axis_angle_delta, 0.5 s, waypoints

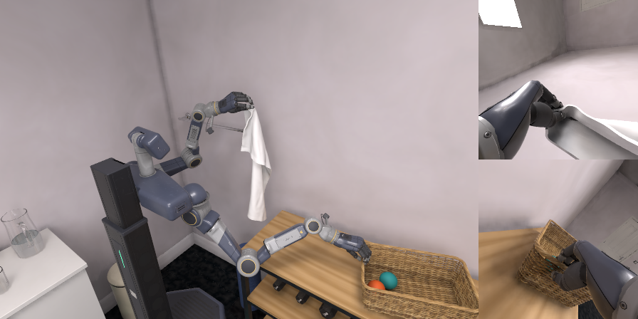R 411 -784 108, 13 -42 -90, 28 -85 44, 3, tips 16 39 123, 22 56 124, 3 58 124, -12 58 123, -27 62 109. L 454 -245 660, 79 -58 -21, 34 69 -63, 0, tips 15 -39 125, 21 -51 126, 3 -49 125, -12 -47 122, -28 -49 110. Camera -544 -1021 999, 68 60 -42, 63 -78 -8

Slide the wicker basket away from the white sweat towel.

right position: -0.4 -4.4 0.2; rotation: -0.39 -0.08 -0.92 3.8; gripper: 0.0; thumb: 0.2 2.2 -1.0; index: -0.2 -1.3 -0.6; middle: 0.1 -0.6 -0.3; ring: 0.0 -0.4 -0.2; little: 0.0 -0.3 -0.1
left position: -0.4 0.8 -0.1; rotation: 0.63 -0.77 0.06 14.2; thumb: 0.4 -3.5 -1.7; index: -0.3 2.0 -0.9; middle: 0.1 0.8 -0.4; little: 0.0 -0.1 0.0
